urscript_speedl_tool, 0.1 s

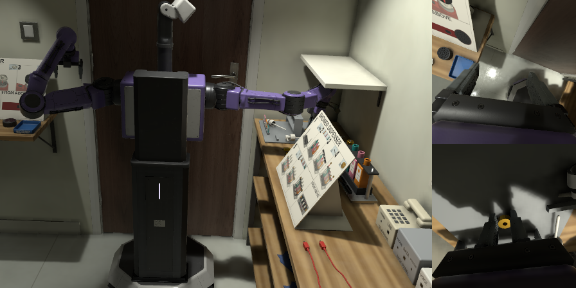R 506 804 2008, -23 97 -1, 2 0 -100, 26. L -638 576 1956, -15 90 41, 97 7 22, 94. Base. Camera 828, 2 41 91, 100 -5 0

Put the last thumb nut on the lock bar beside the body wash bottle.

speedl(in_tool([0.018, 0.004, -0.001, 0.01, 0.03, -0.04]), a=5) # right
rq_move(255) # right
speedl(in_tool([0.000, 0.000, 0.000, 0.00, 0.00, 0.00]), a=5) # left
rq_move(0) # left
set_base([0.000, 0.000, 0.00])
